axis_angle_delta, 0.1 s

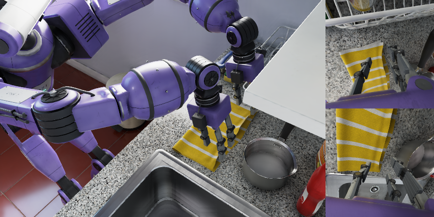R 680 176 70, 22 1 -98, 98 3 22, 54. L 674 383 70, 22 0 -98, 98 3 22, 51. Camera 919 -295 768, -47 51 -72, 78 62 -7

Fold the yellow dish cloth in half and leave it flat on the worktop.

right position: -1.6 0.0 -0.6; rotation: 0.00 0.98 -0.20 2.6; gripper: 1.4
left position: -1.5 -0.1 -0.6; rotation: 0.00 1.00 0.00 2.5; gripper: 1.1
